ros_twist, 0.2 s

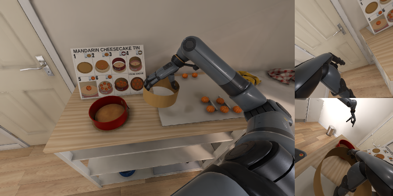R 492 -323 149, 0 -1 -100, 31 95 -1, 96, tips 18 -17 119, 32 131 105, 6 131 108, -20 127 107. L 563 381 154, 0 0 -100, -100 0 0, 66, tips 17 11 123, 28 -100 125, 6 -44 75, -13 -40 67. Base. Head -28 43. Camera 123 -39 516, 65 -34 -68, -47 -88 0

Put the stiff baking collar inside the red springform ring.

right_twist: {linear: {x: 0.070, y: 0.209, z: 0.053}, angular: {x: -0.01, y: 0.00, z: 0.70}}
right_gripper: {position: 0.096}
right_thumb: {thumb_x: 0.000, thumb_y: 0.000, thumb_z: 0.000}
right_index: {index_x: 0.000, index_y: 0.000, index_z: 0.000}
right_middle: {middle_x: 0.000, middle_y: 0.000, middle_z: 0.000}
right_ring: {ring_x: 0.000, ring_y: 0.003, ring_z: -0.006}
left_twist: {linear: {x: 0.000, y: 0.000, z: 0.000}, angular: {x: 0.00, y: 0.00, z: 0.00}}
left_gripper: {position: 0.067}
left_thumb: {thumb_x: 0.000, thumb_y: 0.000, thumb_z: 0.000}
left_index: {index_x: 0.000, index_y: 0.000, index_z: 0.000}
left_middle: {middle_x: 0.000, middle_y: 0.000, middle_z: 0.000}
left_ring: {ring_x: 0.000, ring_y: 0.000, ring_z: 0.000}
cmd_vel: {linear: {x: 0.000, y: 0.000}, angular: {z: 0.00}}
head: {pan: 0.00, tilt: 0.00}
